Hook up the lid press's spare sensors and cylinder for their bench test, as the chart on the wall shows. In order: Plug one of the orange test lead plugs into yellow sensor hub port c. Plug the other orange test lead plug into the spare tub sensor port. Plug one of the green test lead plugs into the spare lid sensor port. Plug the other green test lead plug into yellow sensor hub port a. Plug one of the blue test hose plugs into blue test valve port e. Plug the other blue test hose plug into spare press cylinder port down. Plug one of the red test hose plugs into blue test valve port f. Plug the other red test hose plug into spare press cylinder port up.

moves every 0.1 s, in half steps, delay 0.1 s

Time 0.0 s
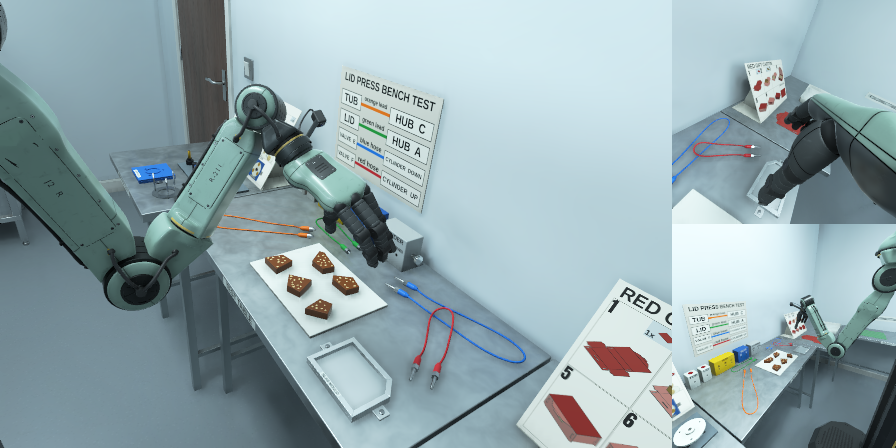C529 R518595408534594506564481426115t519487648i527625649m505626650r484626645e427613397

hold
R500494500
R500482500e500482500
R500468500e499466499
R500456500e501458501
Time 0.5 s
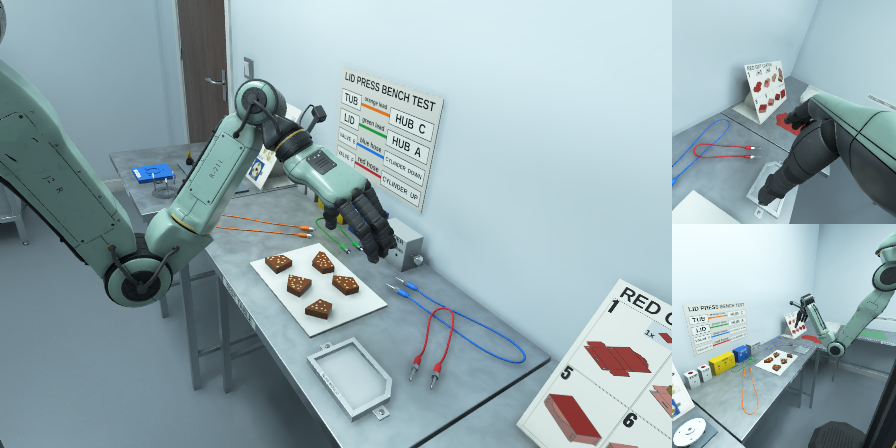C529 R519591409534594506564481426115t519487648i527625649m505626650r484626645e427610397

R500450500e507456504
R500452500e506458502
R500458500e501460501
R500462500e499462499
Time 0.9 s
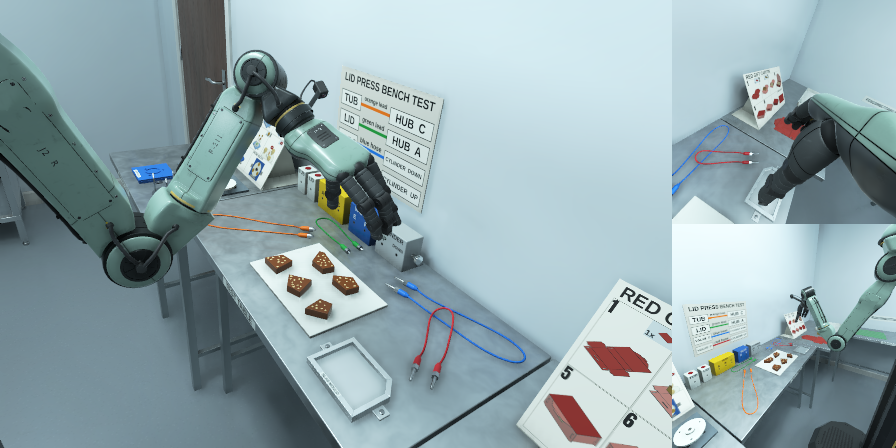C529 R519582409534594506564481426115t519487648i527625649m505626650r484626645e429602398

R500464500e497462497
R499466499e497462497
R499472499e491464495
R500486500e491478495
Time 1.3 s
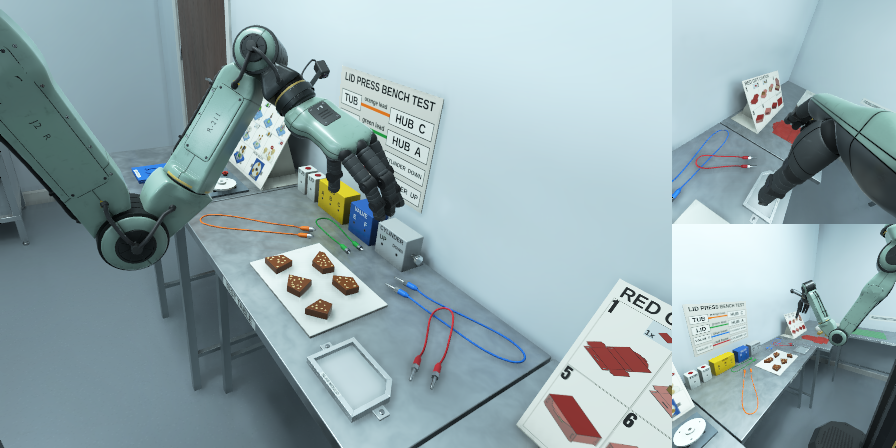C529 R518573408534594506564481426115t519487648i527625649m505626650r484626645e428592397

hold
hold
hold
hold
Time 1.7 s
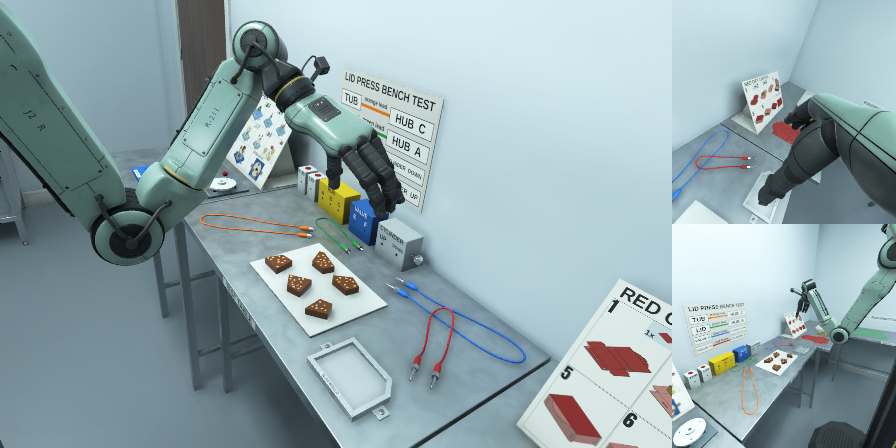C529 R518573408534594506564481426115t519487648i527625649m505626650r484626645e427591397

hold
B500500502
B500500507
B501500513
B501500519
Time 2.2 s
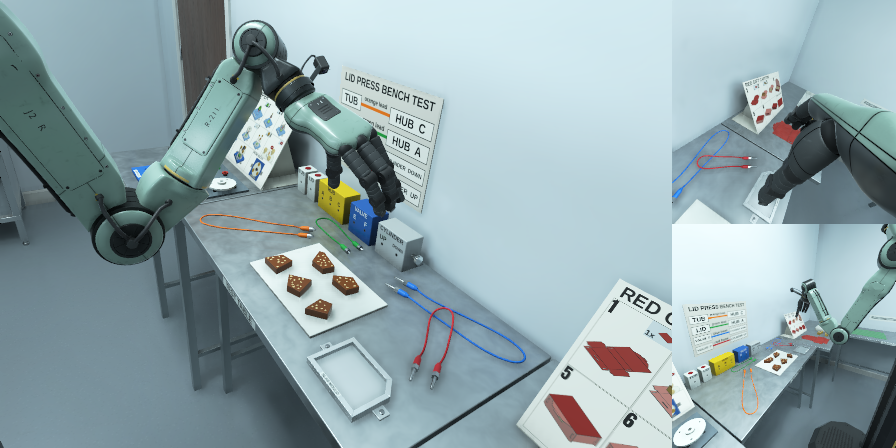C529 R518573410534594507565481427115t519487648i527625649m505626650r484626645e427591398

B501500524
R499500501 B501500529
R499500501 B502500534
B502500539
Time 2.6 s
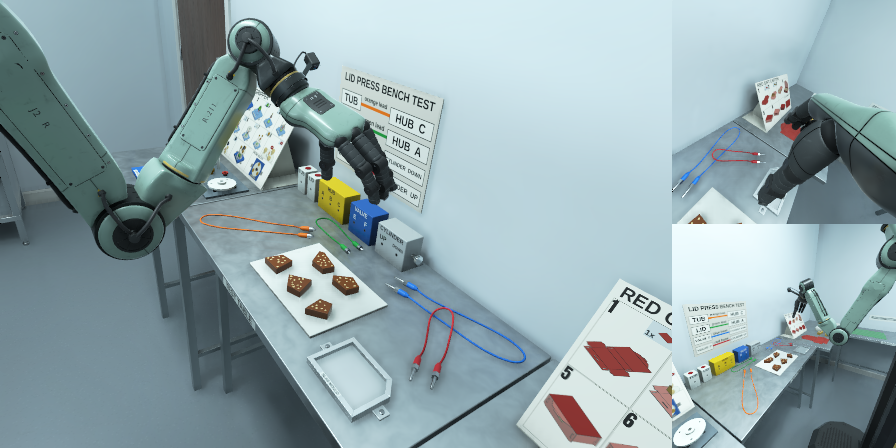C529 R515573420534594509570481431115t519487648i527625649m505626650r484626645e425591401

B502500543
B502500547
R498498501 B503500551
B503500554
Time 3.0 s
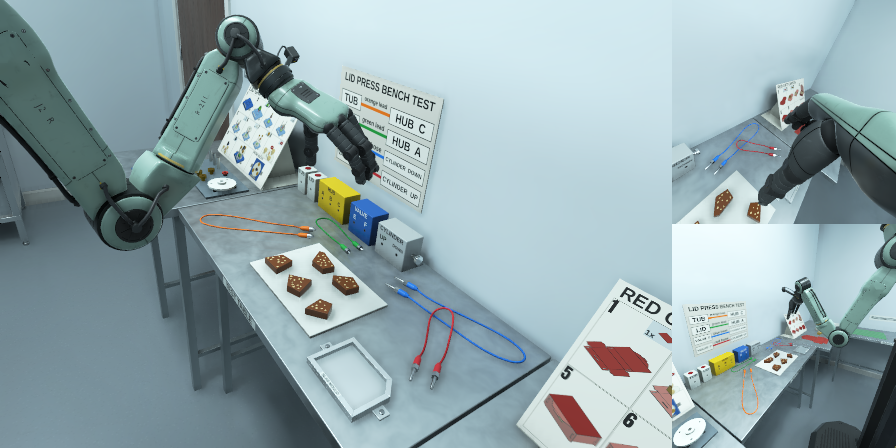C529 R507573441532594514580481442115t519487648i527625649m505626650r484626645e420591410

B503500558
B503500561
B503500563
B503500565
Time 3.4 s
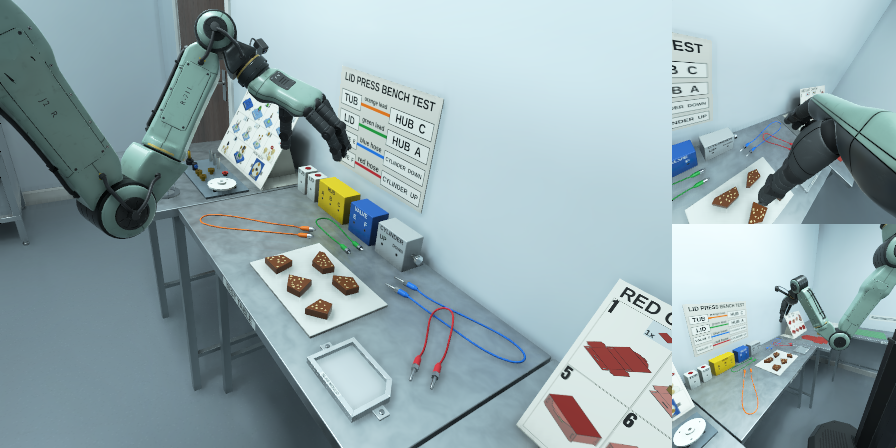C529 R493573464529594519589481458115t519487648i527625649m505626650r484626645e413591418

R498500501 B503500566
B503500567
R500500500 B504500569
B504500569
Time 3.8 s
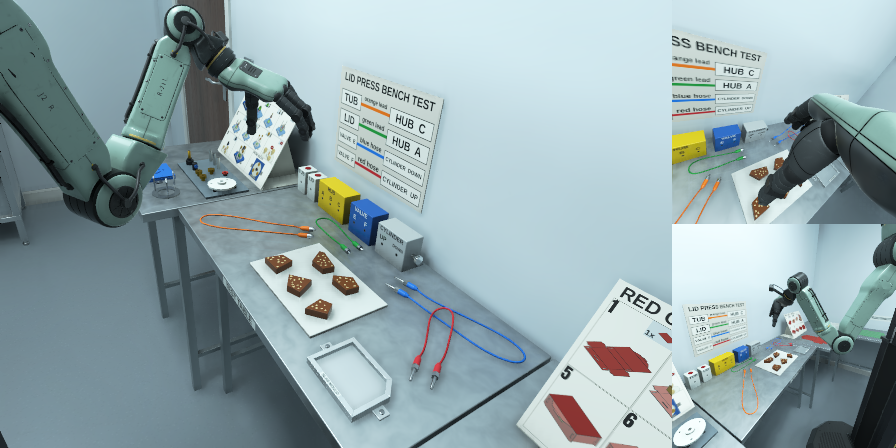C529 R472573487524594525596481477115t519487648i527625649m505626650r484626645e403591425

B503500569
B503500568
B503500566
B503500565
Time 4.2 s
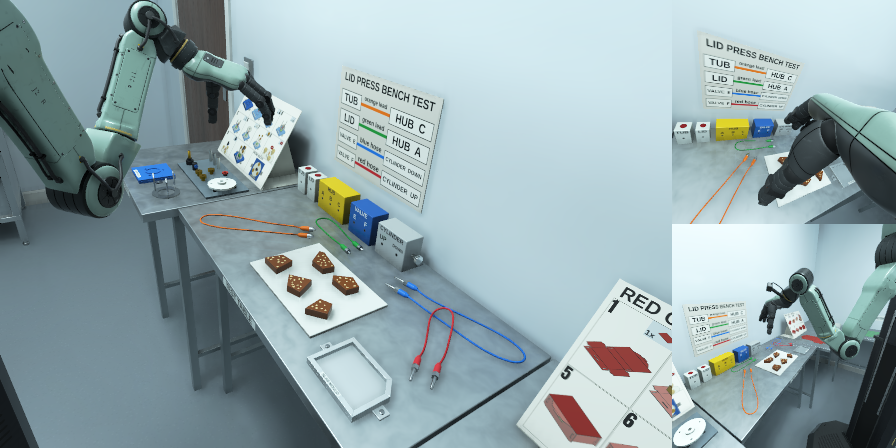C529 R446573505518594529598481498115t519487648i527625649m505626650r484626645e392591430

B503500564
B504500561
B503500558
B503500555
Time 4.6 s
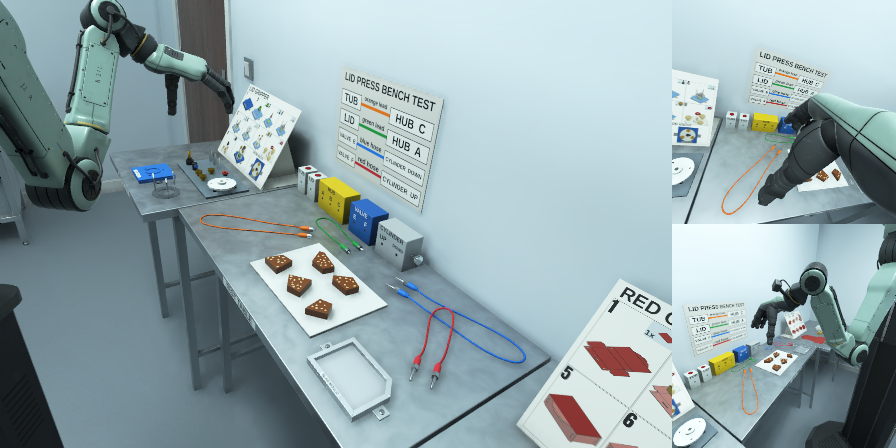C529 R419573516512594532597481517115t519487648i527625649m505626650r484626645e381591432

B503500551
B502500547
R502500501 B502500543
B502500539
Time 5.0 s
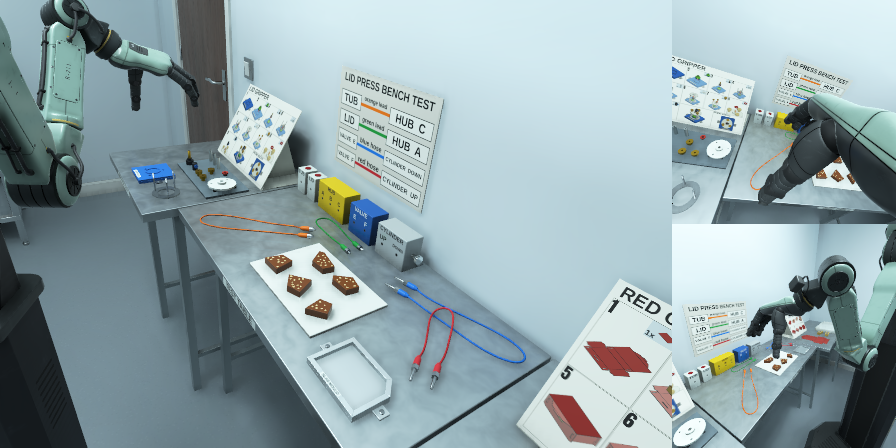C529 R397573522507594534593481532115t519487648i527625649m505626650r484626645e373591432

B502500535
B502500530
B501500524
B501500519
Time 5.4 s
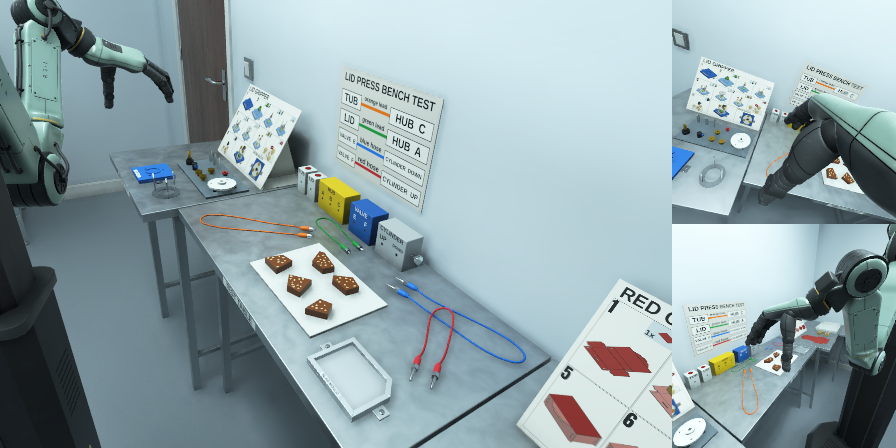C529 R382573523504594535589481541115t519487648i527625649m505626650r484626645e368591432

R503500499 B501500513
B500500508
B500500502
B503500495
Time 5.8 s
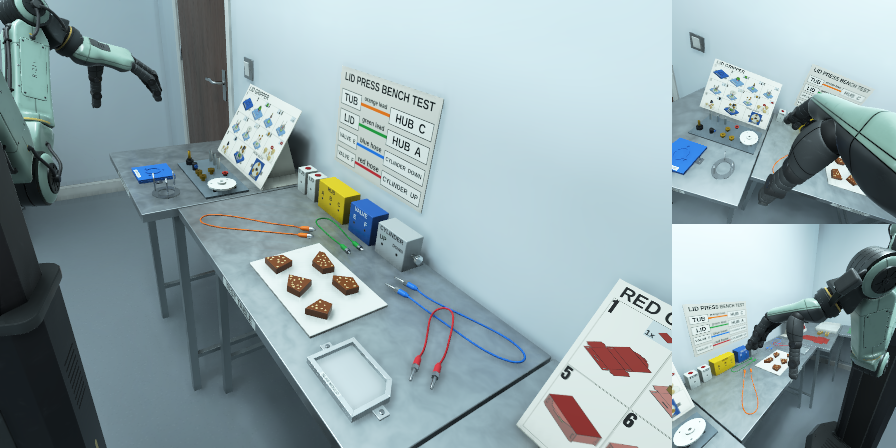C529 R377573523502594535588481544115t519487648i527625649m505626650r484626645e366591432

B508500487
B514500479
R502502505 B519500471
B523499463
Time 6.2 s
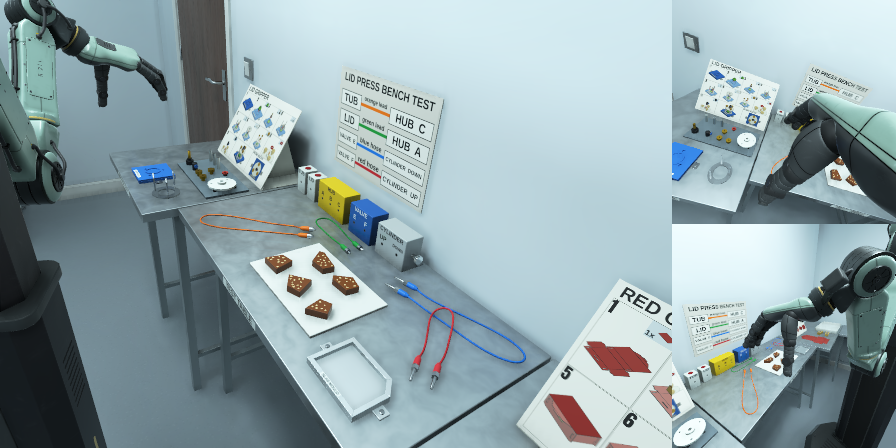C529 R383573527504594535590481540115t519487648i527625649m505626650r484626645e368591438

B527499456
R503500499 B531499452
B534498446
B537498441
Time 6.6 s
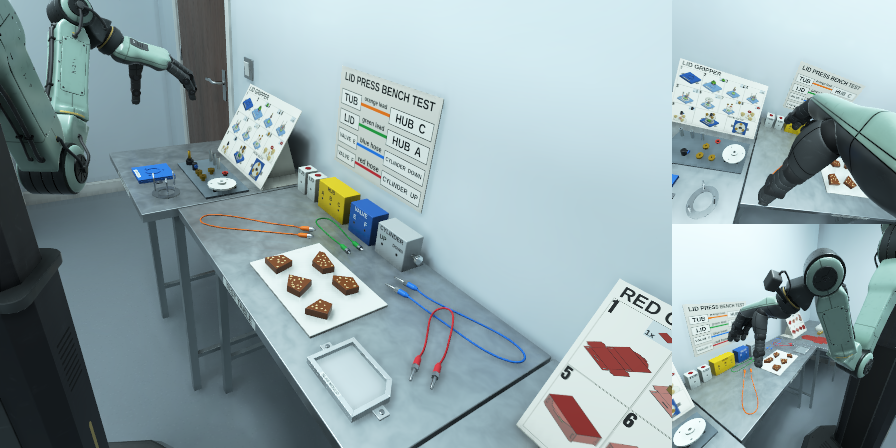C529 R402573538509594534594481527115t519487648i527625649m505626650r484626645e375591453

B539498439
B540498437
B540497435
R502500498 B540497435
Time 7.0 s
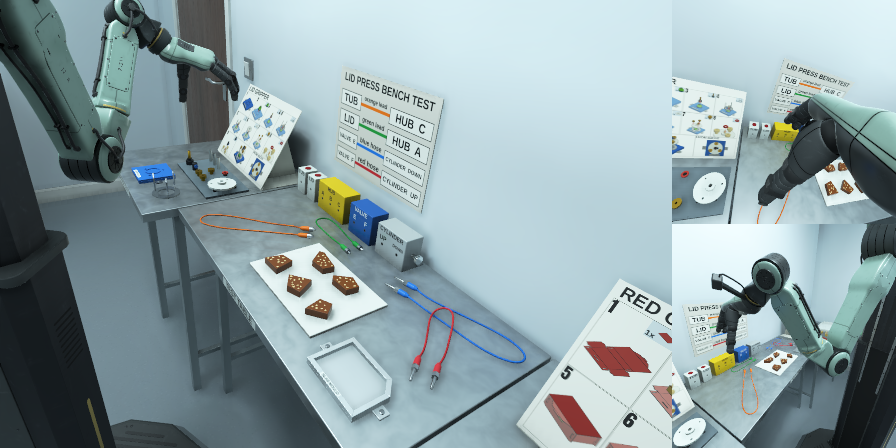C529 R430573549515594531598481508115t519487648i527625649m505626650r484626645e387591470

B539497438
B538498441
B536498445
B533498448
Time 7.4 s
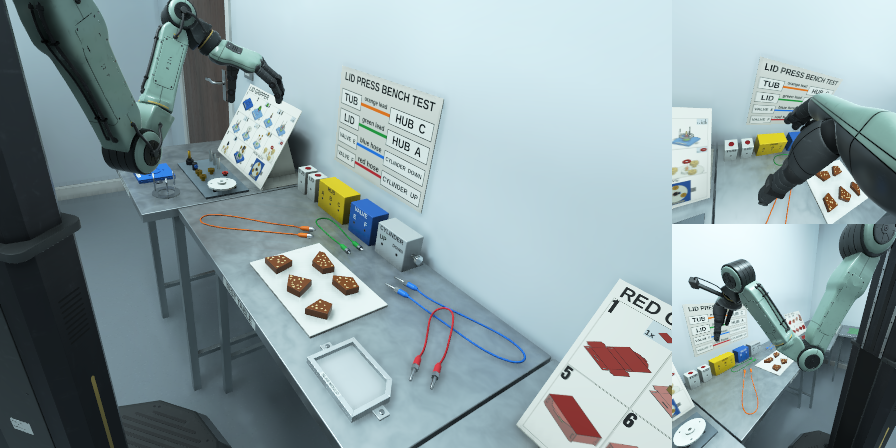C529 R459573553521594528598482489115t519487648i527625649m505626650r484626645e402591484

R500498498 B529498453
B525499461
B521499468
B516499474
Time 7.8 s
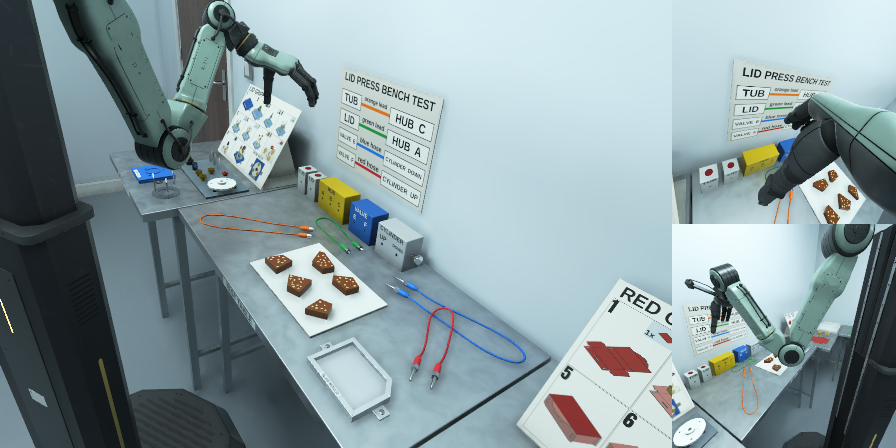C529 R481573553524594525595482476115t519487648i527625649m505626650r484626645e413591492

R496498501 B511499482
B506499491
hold
hold
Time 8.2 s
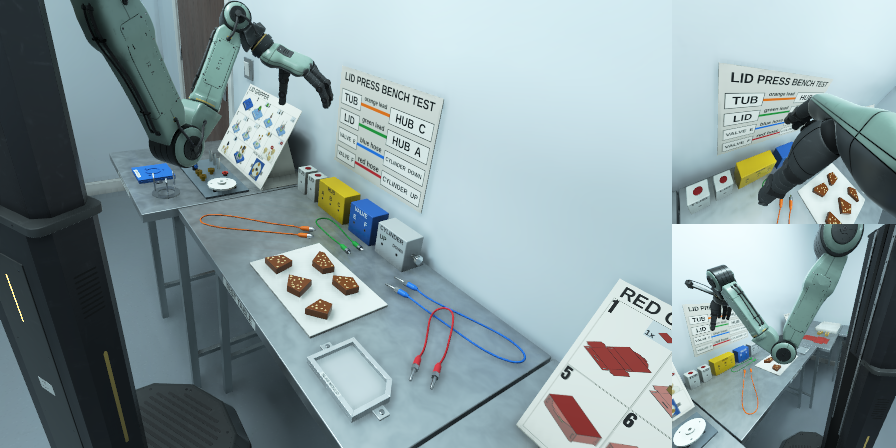C529 R488573553525594523594482472115t519487648i527625649m505626650r484626645e416591494

R498500499
hold
hold
hold
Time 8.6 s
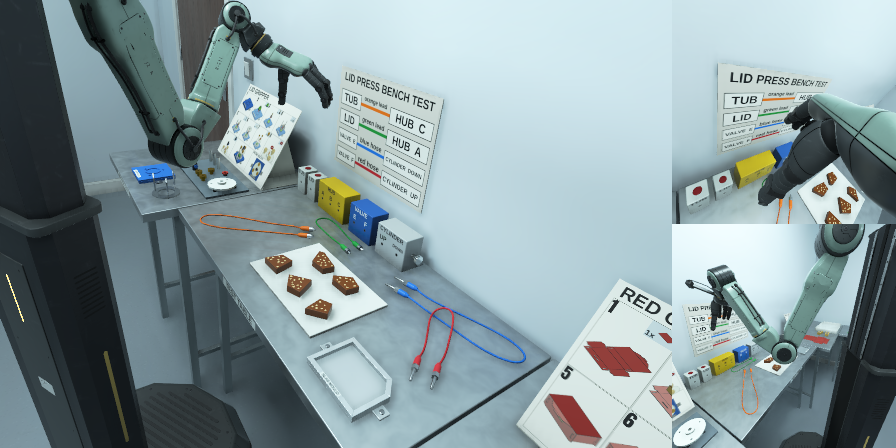C529 R487573552526594523594481472115t519487648i527625649m505626650r484626645e416591494

hold
hold
B500500500 E492500
E468500
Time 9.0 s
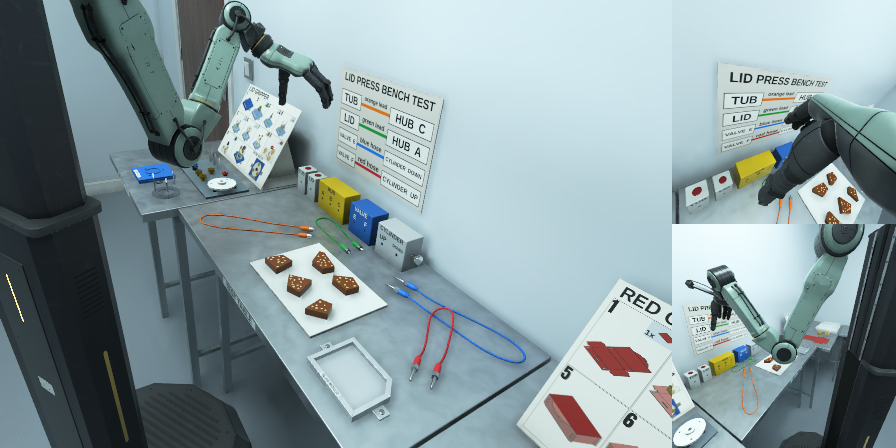C529 R487573552526594523594481472115t519487648i527625649m505626650r484626645e416591493

E435500
E404501
E385501
E383501
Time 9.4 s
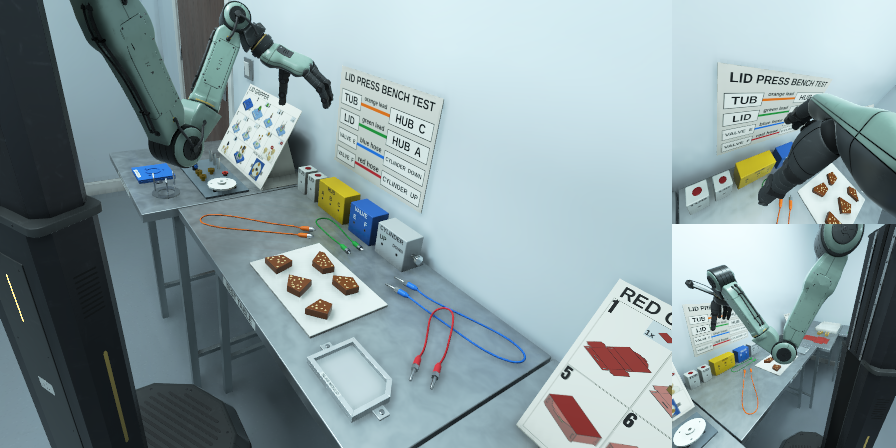C529 R487573552526594523594481472115t519487648i527625649m505626650r484626645e416591494

E399501
E430500
hold
hold
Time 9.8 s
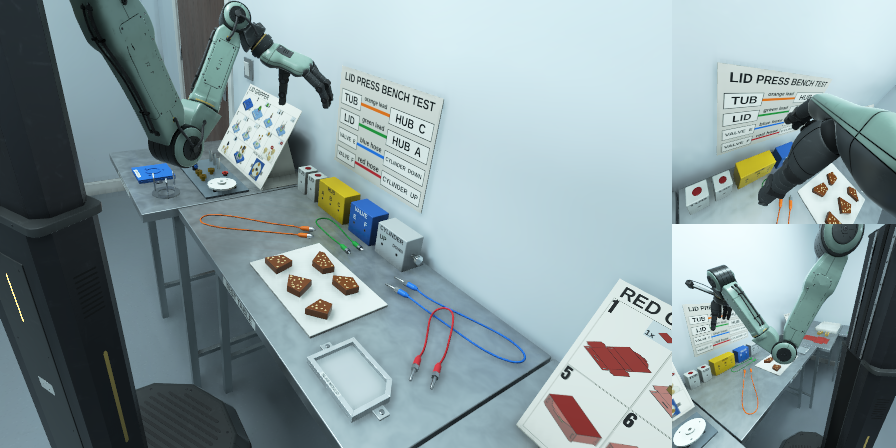C529 R487573552526594523594481472115t519487648i527625649m505626650r484626645e416591494

hold
hold
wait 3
Rm500498500
Ri497500500m500477498r500488501
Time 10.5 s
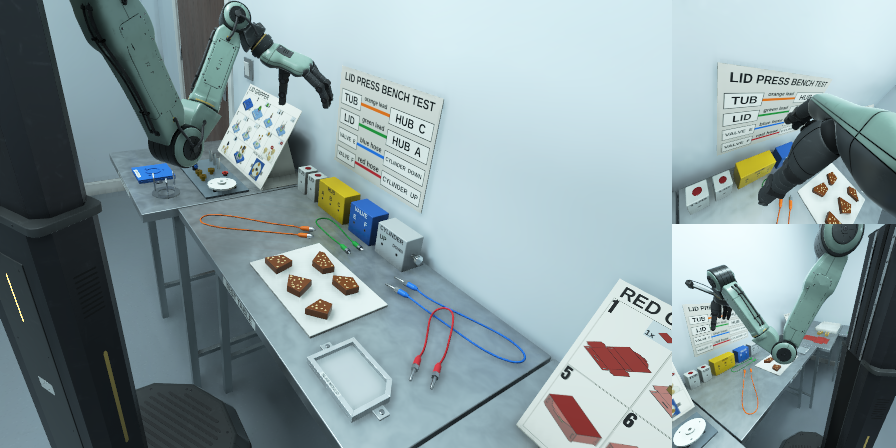C529 R487573552526594523594481472115t519487648i527625649m505625650r484626645e416591494

Ri495500500m501448482r500451492
Ri493500499m502436455r502430465
Rm502454450r503441438
Rm502481465r504473445
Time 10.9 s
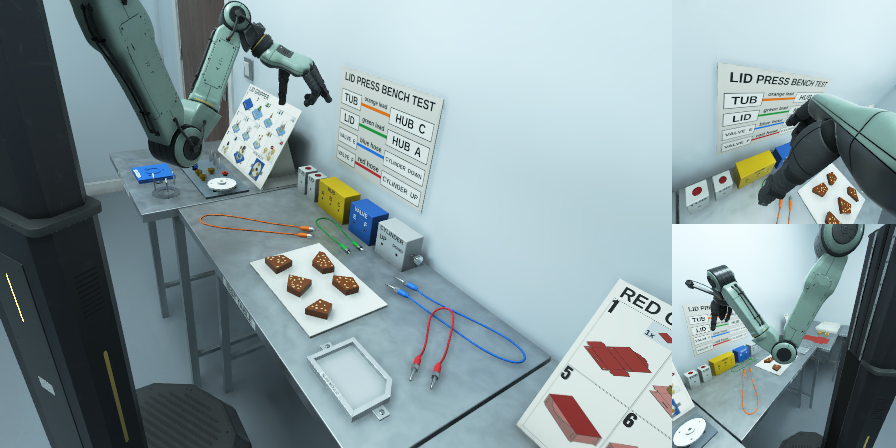C529 R487573552526594523594481472083t519487647i520622650m507557608r486553610e416591494

Rr501495471
Rm500499492r500500491
Ri500501500
R500512496503504499500t500503501i500497500m500500496
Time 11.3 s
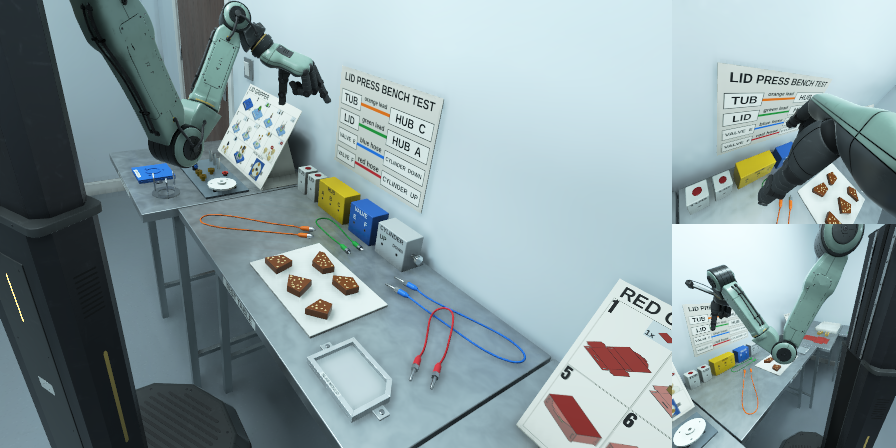C529 R487573552526594523594481472080t520487647i520621650m508553591r487548580e416591494

R498528487505508499500t500507501i500493500
R498548480510512499500t500510501i500491500
R498568473513518498500t500511500i500491500
R498582468514524499500t500510500i500490500
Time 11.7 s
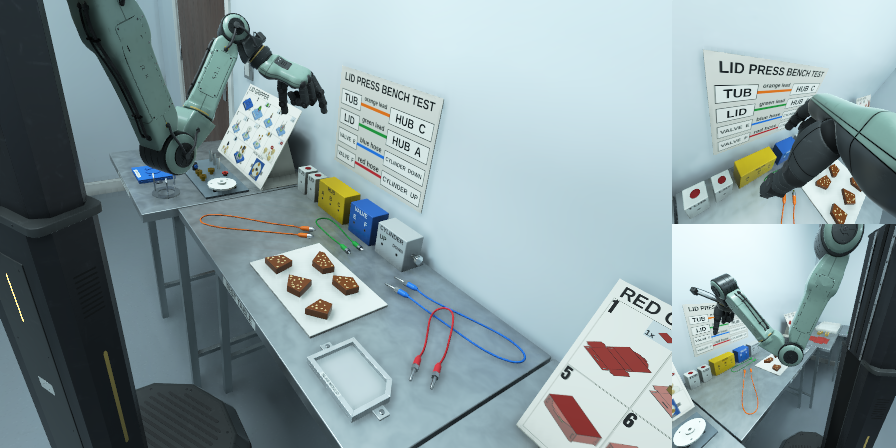C529 R487583548529592527591483461065t520498649i520611650m508553590r487548579e411594484

R496588467515528498500t500510500i500489498
R497582470514532497500t500510500i500489492
R497570475513534498500t500510495i501490486
R496560479511536497500t501511488i502491483
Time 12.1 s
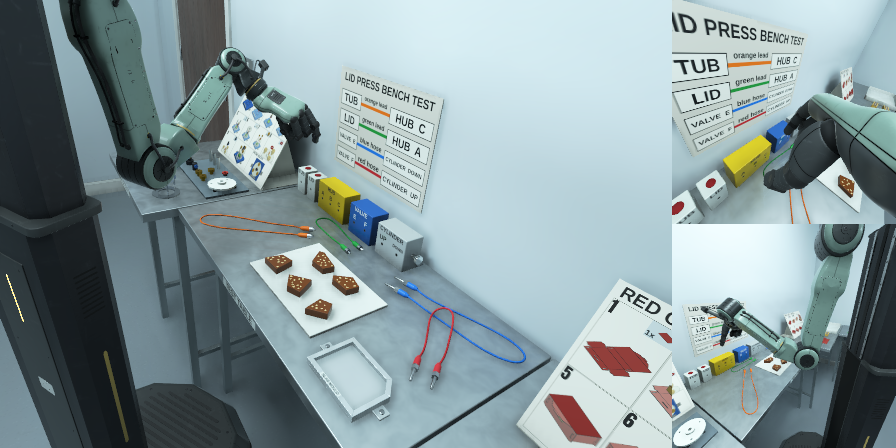C529 R487601542537588530578487439044t520511648i520595642m508553590r487548579e405597473

R496554484508536498500t501510484i502492489
R498550485507534500500t501507486i501491495
R499548483507534500500t501507491i501491499
R497550482506536501500t501508496i501495500
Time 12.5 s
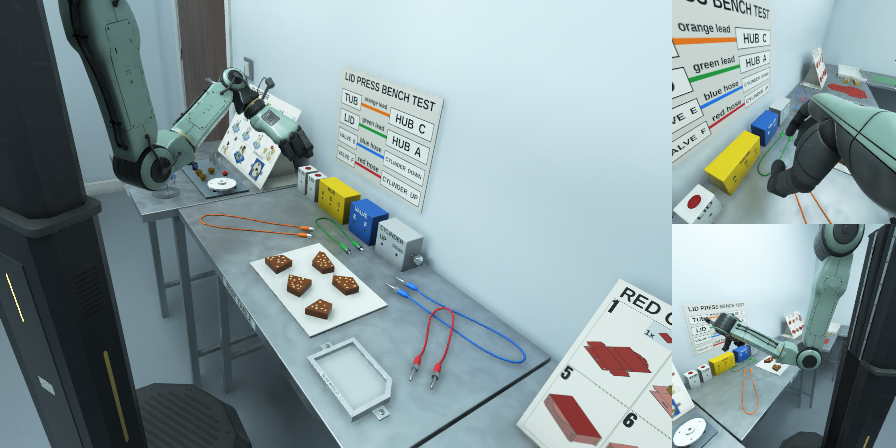C529 R487612538546586524559491420026t522523630i523583631m508553590r487548579e405597473

R496550484506536501500t501510498i501496500
R499552483506536501500i500498500
R498556480505536503500t500500499i500495499
R498570476505534503500t501506497i502488495m500500497r500501498
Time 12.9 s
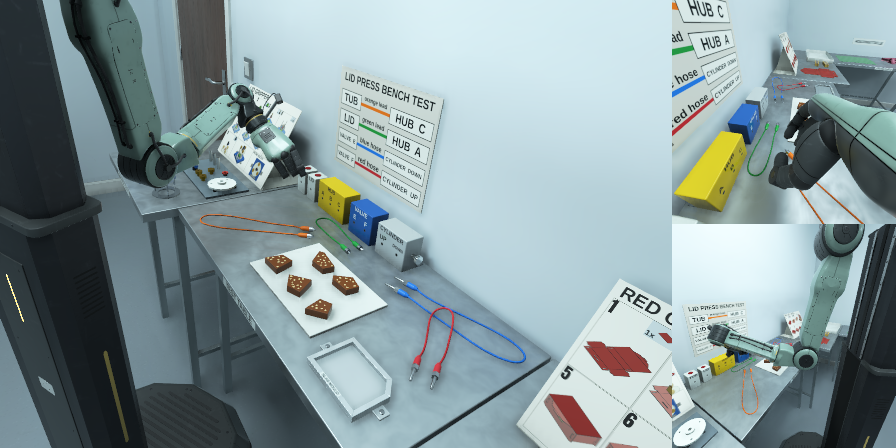C529 R487623534551585516537495407015t522532629i523580631m508553590r487548579e406596476

R499586471505532503500t500499500i500501500m500499500r500501500
R498588468503526502500t500501501i500503501m500500501r500500501
R497582470502518504500t500500502i499506503
R497570475502512504500t500501501
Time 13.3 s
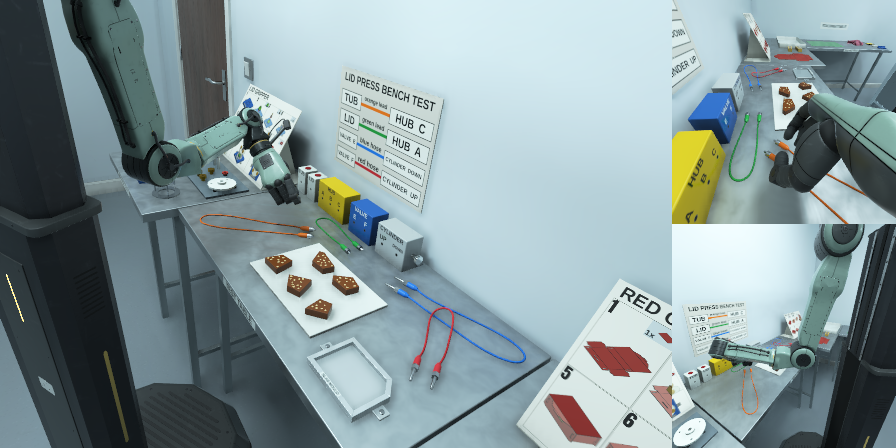C529 R486644526552585507514499401013t523533629i524578630m508552590r487548580e407596477

R498554480502508501500
R498532487502506501500
R499512495
hold
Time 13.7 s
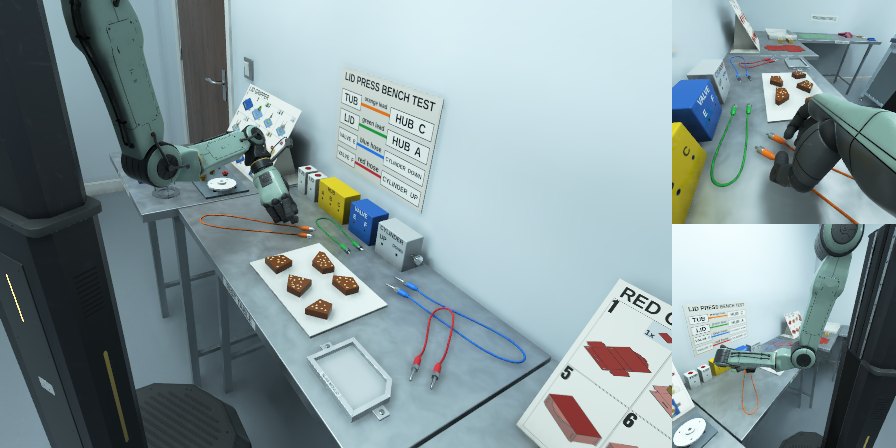C529 R486652523552586505509500400013t523533629i523579631m508553590r487548580e408596476

hold
hold
R512508503500502500500t500501500i500499500
R524516503500506500500
R533524504499510502500
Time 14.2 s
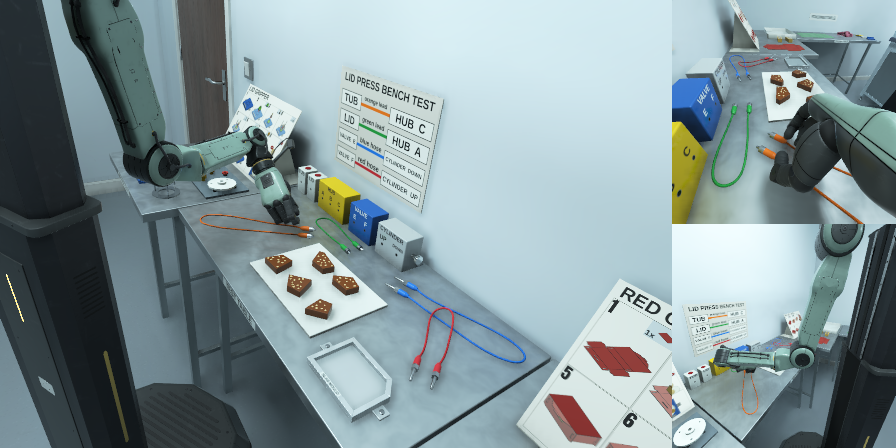C529 R489654523552586504507500400012t523534629i523578631m508553590r487548580e409596479

R532530505499510502500
R523532512500506500500
R513528517
R504518521
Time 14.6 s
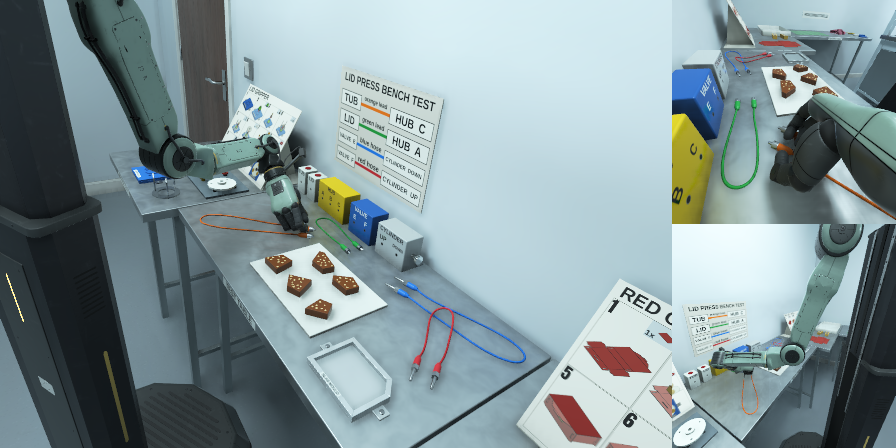C529 R494660526552586501502500400012t523534629i524578631m508553590r487548580e415593486

R500512523
R500512519
R500510512
R500506504
